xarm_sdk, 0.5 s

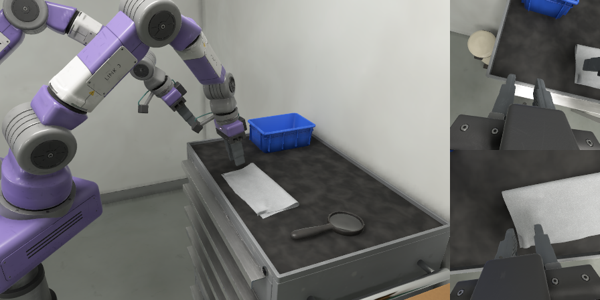R 458 -417 57, 12 -17 -98, -65 -75 5, 30. L 511 -235 134, 43 -38 -82, -66 -76 0, 30. Camera -426 -787 547, 82 38 -44, 41 -91 -1
right.set_servo_cartesian([458.2, -416.6, 57.3, 177.0, -11.9, -40.3])
right.set_gripper_position(268)
left.set_servo_cartesian([510.6, -235.4, 134.1, 180.0, -35.0, -41.0])
left.set_gripper_position(275)

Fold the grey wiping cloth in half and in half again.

right.set_servo_cartesian([469.1, -413.9, 18.0, 177.0, -12.0, -40.3])
left.set_servo_cartesian([511.2, -235.4, 133.7, 180.0, -34.9, -40.9])
